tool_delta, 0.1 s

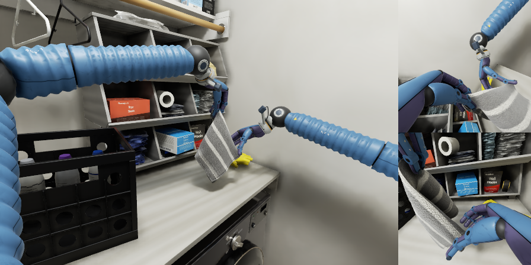R 156 268 784, -57 66 -49, -52 17 84, 65, tips 15 1 143, 23 82 142, 6 81 142, -11 82 138. L 69 114 773, 0 93 36, -72 25 -65, 1, tips 16 -32 144, 24 -48 144, 7 -48 144, -10 -42 138. Camera 432, 1 24 97, 100 -5 0

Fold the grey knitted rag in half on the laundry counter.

R503499504490500499489t500505500i500495500m500496500r500495500 L500500499500500500499t503459491i493524486m498515492r500499500
